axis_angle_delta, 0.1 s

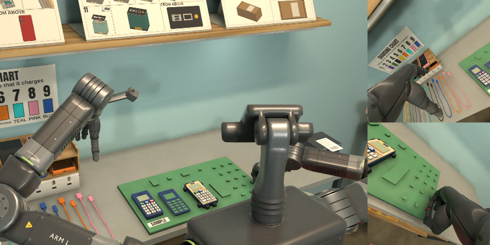R 431 -373 17, 0 0 -100, 100 -6 0, 0, tips 18 37 106, 19 57 108, 6 43 73, -10 40 65, -21 39 58. L 480 215 304, 0 0 -100, -100 0 0, 96, tips 15 12 123, 21 -106 124, 4 -106 125, -13 -107 122, -28 -104 102. Base. Camera -423 478 864, 76 -46 -46, -49 -87 6

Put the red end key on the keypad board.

right position: 0.0 0.0 0.0; thumb: 0.0 0.1 -0.1; index: 0.0 -0.2 -0.1; middle: 0.0 0.0 -0.1; ring: 0.0 0.0 -0.1; little: 0.0 0.0 -0.1
left position: 0.0 0.0 0.0
base: 0.0 0.0 0.0
